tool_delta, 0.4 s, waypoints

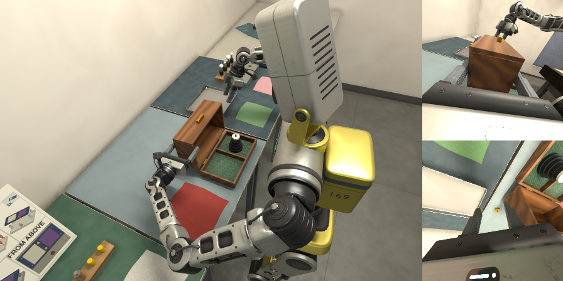R 30 747 980, -34 93 -9, 20 -2 -98, 50. L -150 755 676, 45 0 89, 89 -8 -45, 91. Base. Camera 910, -5 73 68, 100 6 0

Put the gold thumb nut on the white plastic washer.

R444439529512522537500 L499502501499500500497 B500500500
